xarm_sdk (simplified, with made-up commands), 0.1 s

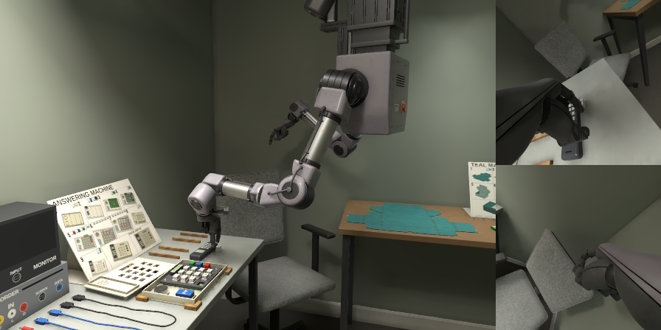R 592 -425 369, 0 0 -100, 100 0 0, 0, tips 33 78 94, 26 110 121, 5 40 64, -11 37 59, -27 36 54. L 470 307 69, 1 -4 -100, -46 89 -4, 15, tips 15 -26 125, 22 -68 126, 5 -44 74, -11 -40 66, -27 -38 60. Base. Camera -374 1344 543, 55 -82 -14, -83 -56 -1
right.set_servo_cartesian([592.2, -425.1, 369.0, 179.9, 0.0, 89.9])
right.set_gripper_position(0)
right.move_thumb(32.7, 77.8, 94.3)
right.move_index(26.4, 110.0, 121.2)
right.move_middle(5.0, 40.0, 63.8)
right.move_ring(-11.2, 37.3, 59.1)
right.move_little(-26.8, 36.1, 54.1)
left.set_servo_cartesian([470.0, 307.2, 69.2, -177.5, -0.4, -152.9])
left.set_gripper_position(133)
left.move_thumb(15.2, -25.7, 124.7)
left.move_index(22.3, -68.0, 125.9)
left.move_middle(5.0, -43.5, 73.9)
left.move_ring(-11.3, -40.4, 66.1)
left.move_little(-27.1, -37.8, 59.7)
base.move(0.0, 0.0, 0.0)

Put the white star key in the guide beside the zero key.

right.set_servo_cartesian([592.2, -425.0, 369.0, 179.9, -0.1, 90.0])
right.move_thumb(32.6, 77.8, 94.3)
right.move_index(26.7, 110.0, 121.2)
right.move_middle(5.0, 40.0, 63.7)
right.move_ring(-11.0, 37.4, 59.0)
right.move_little(-26.6, 36.2, 54.0)
left.set_servo_cartesian([497.6, 258.0, 68.1, -179.4, 0.0, -154.4])
left.move_thumb(15.2, -26.3, 123.8)
left.move_index(22.2, -68.1, 125.9)
left.move_middle(5.0, -43.5, 73.2)
left.move_ring(-11.4, -40.3, 66.2)
left.move_little(-27.1, -37.8, 59.0)
base.move(-0.2, -0.1, 0.0)
